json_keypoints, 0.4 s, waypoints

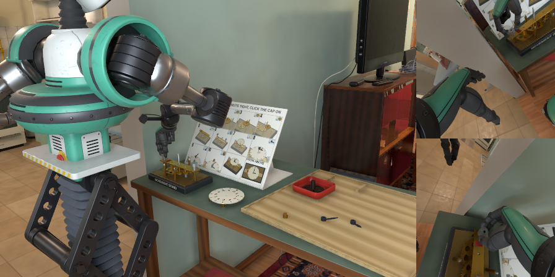R 412 199 918, 1 0 -100, 40 91 0, 16, tips 15 32 124, 24 63 125, 6 62 125, -9 40 60, -21 40 54. L 229 381 942, 0 1 -100, -100 0 0, 96, tips 15 12 123, 21 -106 124, 4 -106 125, -13 -107 122, -28 -104 102. Base. Camera -469 -890 1390, 69 66 -29, 68 -73 -5
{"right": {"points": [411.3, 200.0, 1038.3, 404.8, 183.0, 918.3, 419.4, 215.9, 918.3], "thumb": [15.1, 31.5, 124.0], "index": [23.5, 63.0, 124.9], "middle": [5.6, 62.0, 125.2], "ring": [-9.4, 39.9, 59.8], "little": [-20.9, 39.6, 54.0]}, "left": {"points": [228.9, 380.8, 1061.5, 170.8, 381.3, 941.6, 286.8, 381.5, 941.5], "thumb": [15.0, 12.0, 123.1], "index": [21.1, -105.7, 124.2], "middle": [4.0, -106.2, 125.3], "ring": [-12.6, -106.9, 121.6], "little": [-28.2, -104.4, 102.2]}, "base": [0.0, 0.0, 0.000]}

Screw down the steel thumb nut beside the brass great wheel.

{"right": {"points": [411.3, 201.3, 1038.1, 405.7, 191.2, 918.2, 417.6, 208.4, 918.0], "thumb": [16.8, 47.2, 119.1], "index": [22.1, 55.1, 122.5], "middle": [5.4, 53.6, 121.6], "ring": [-10.3, 40.9, 57.3], "little": [-21.0, 40.6, 51.6]}, "left": {"points": [228.9, 380.8, 1061.5, 170.8, 381.4, 941.5, 286.8, 381.6, 941.4]}}
